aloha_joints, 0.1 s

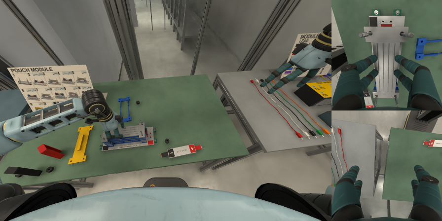R joints 90 73 -65 90 -90 115 92, 449 -439 340, 0 0 -100, -25 97 0, 112, tips 19 -66 131, 19 66 131, -19 66 131, -19 -66 131. L joints 52 68 -67 128 -108 88 64, 364 238 111, -1 -1 -100, 99 12 -1, 35, tips 19 24 130, 19 -27 131, -19 -27 131, -19 24 130. Torso joints 781. Base. Head 0 54. Camera 126 0 621, 58 0 -81, 0 -100 0
[0.905, 1.194, -1.165, 2.238, -1.881, 1.533, 1.123, 0.32, 0.019, 0.024, 0.130, 0.019, -0.027, 0.131, -0.019, -0.027, 0.131, -0.019, 0.024, 0.130, 1.577, 1.275, -1.136, 1.566, -1.574, 2.009, 1.610, 1.00, 0.019, -0.066, 0.131, 0.019, 0.066, 0.131, -0.019, 0.066, 0.131, -0.019, -0.066, 0.131, 0.781, 0.000, 0.000, 0.000, 0.002, 0.950]

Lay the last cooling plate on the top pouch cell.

[0.903, 1.195, -1.167, 2.237, -1.883, 1.531, 1.122, 0.49, 0.019, 0.040, 0.131, 0.019, -0.040, 0.132, -0.019, -0.040, 0.132, -0.019, 0.040, 0.131, 1.577, 1.274, -1.136, 1.565, -1.575, 2.009, 1.609, 1.00, 0.019, -0.066, 0.131, 0.019, 0.066, 0.131, -0.019, 0.066, 0.131, -0.019, -0.066, 0.131, 0.781, 0.000, 0.000, 0.000, 0.002, 0.950]
